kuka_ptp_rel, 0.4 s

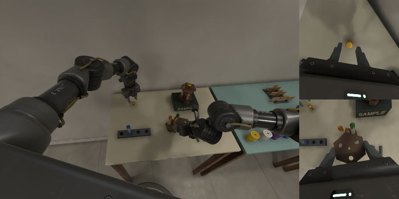R joints 70 24 -99 119 -61 -53 -40, 469 -65 154, 48 29 -83, 51 -86 0, 82. L joints 75 15 -112 40 -62 9 -9, 635 275 57, 0 0 -100, 77 -64 0, 42. Torso joints 916. Base. Head 15 51. Camera 123 19 756, 61 16 -78, 25 -97 0

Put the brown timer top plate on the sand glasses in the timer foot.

R: PTP_REL {A1 0.54, A2 -3.50, A3 2.18, A4 -10.57, A5 4.42, A6 5.30, A7 -8.07}
R: GRIP(76.6)
L: PTP_REL {A1 0.03, A2 0.11, A3 0.08, A4 0.28, A5 -0.02, A6 -0.16, A7 0.11}
